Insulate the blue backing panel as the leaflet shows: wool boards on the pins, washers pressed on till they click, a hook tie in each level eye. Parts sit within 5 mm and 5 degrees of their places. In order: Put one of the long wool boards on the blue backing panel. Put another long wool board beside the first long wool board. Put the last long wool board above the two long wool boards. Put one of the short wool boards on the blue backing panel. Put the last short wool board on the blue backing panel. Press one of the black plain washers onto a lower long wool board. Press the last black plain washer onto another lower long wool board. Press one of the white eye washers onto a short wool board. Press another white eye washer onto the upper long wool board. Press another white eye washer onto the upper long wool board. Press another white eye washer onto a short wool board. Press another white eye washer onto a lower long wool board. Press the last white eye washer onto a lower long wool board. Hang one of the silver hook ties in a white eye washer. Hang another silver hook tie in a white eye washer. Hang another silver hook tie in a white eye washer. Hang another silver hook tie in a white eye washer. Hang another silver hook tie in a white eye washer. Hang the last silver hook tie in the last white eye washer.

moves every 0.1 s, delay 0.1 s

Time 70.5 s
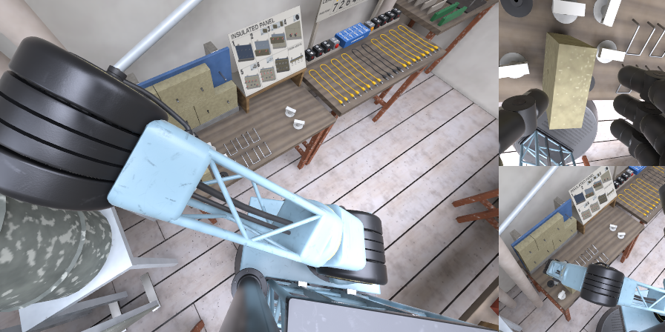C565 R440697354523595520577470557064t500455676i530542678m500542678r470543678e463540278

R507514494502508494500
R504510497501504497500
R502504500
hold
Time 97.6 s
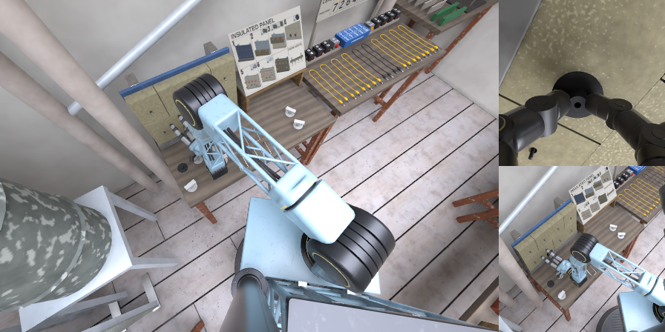C565 R424722408445497583460413471012t500477675i530594676m500513677r470594676e469608348

R496499506
R497499505
R498499504
hold
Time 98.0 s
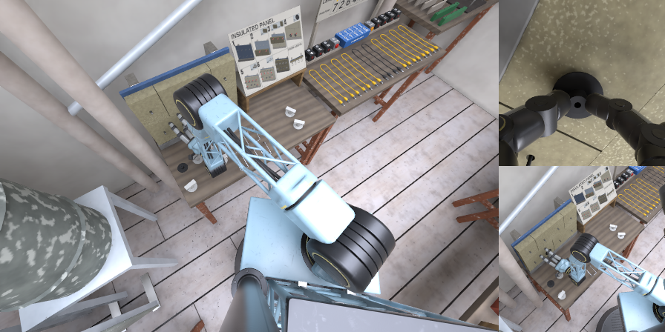C565 R422722411444498583460413471012t500477675i530594676m500513677r470594676e469608348

hold
hold
R498500502
R496500505
R495500507
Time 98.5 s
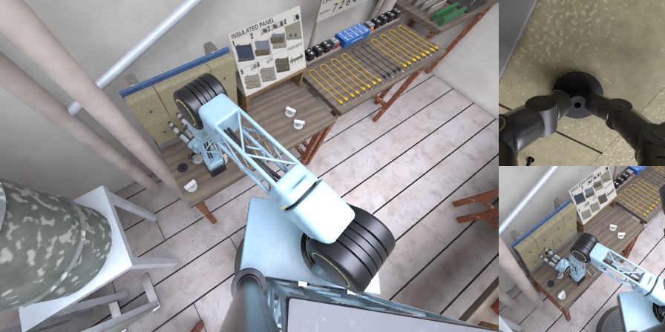C565 R422722412444498583460413471012t500477675i530594676m500513677r470594676e469608348

R496500507
R495499508
R493499510
hold
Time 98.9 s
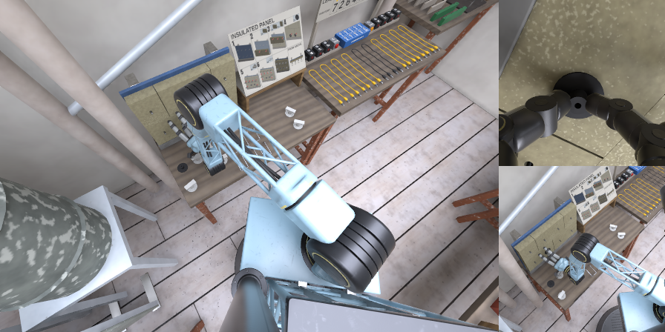C565 R421722414445498583460413471012t500478675i530594676m500513677r470594676e469609349

hold
R496499505t500514495m500478490
R498499501t500505498m500492497
R500500499t500499500m500500501
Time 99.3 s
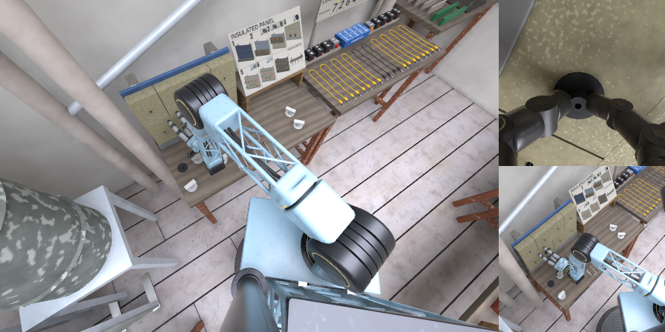C565 R421722414445498583459413471012t500478675i530594676m500513677r470594676e469608349

R501500498m500501500
R502500496
R502500496t500500499m500500499
Rt500498499m500502499
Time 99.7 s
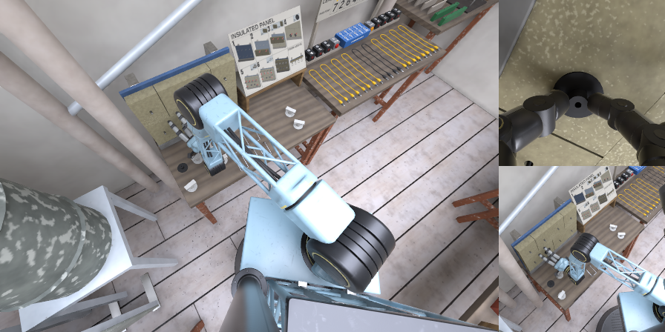C565 R421722413444498583460413471017t500476675i530594676m500515678r470594676e469608349

Rt500494500i500510495m500507500r500510495
R501499499t500493501i500517491m500510501r500519489
Rt500495501i500517491r500520489
Rt500498501i500516489r500519487
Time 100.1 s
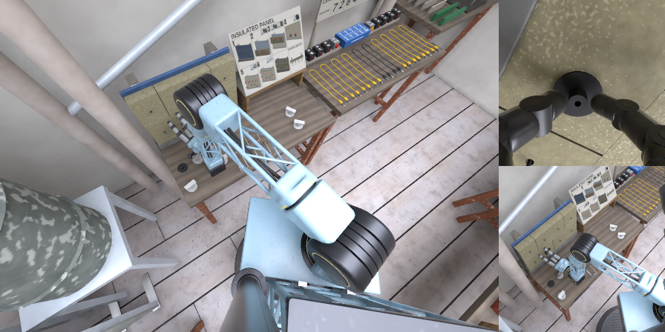C565 R422722412444498583460413471026t500472675i530602672m500521677r470602672e469608348

Rt500501501i500514489r500513491
R501500499i500511491r500509493
R507500490t500503500
R513500480499500499500t500502500i500504497r500502498
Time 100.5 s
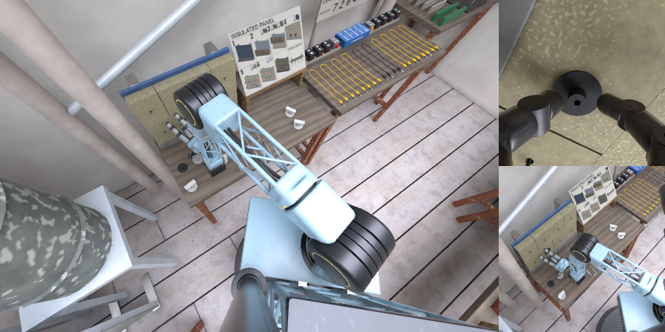C565 R422722412444498583460413471032t500470676i530621660m500525678r470622659e469608348

R513499475497500496500
R510499475494500492500r500502498
R506499477490500488500
R503499480488499485500r500504496
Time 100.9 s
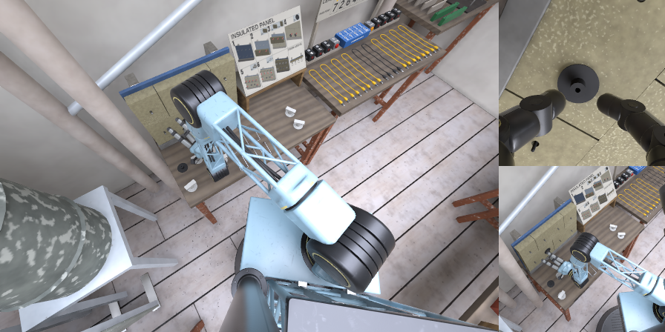C565 R426722403444504583455414474030t500472676i530625657m500525678r470622660e468604347

R501499482487499485500
R499499482487499484500
R497499482487498484500r500504496
R495499483487498484500r500503497
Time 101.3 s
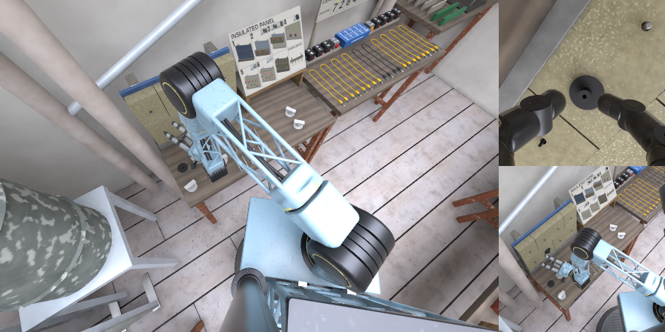C565 R427723395447529579438422487030t500472676i530625657m500525678r470622660e468587342

R495500484487498485500
R493500484486497485500
R493500484486497485500
R492499485486497485500r500503497
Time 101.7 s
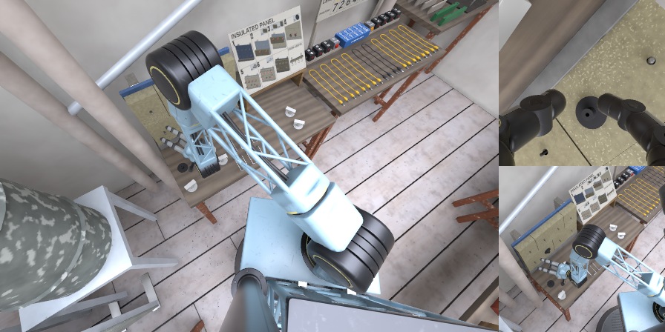C565 R425724388453553571423436497030t500472676i530625657m500525678r470621660e470572336

R491500485486496485500
R491500486485496486500
R490501486485496486500r500503497
R490501486485496486500
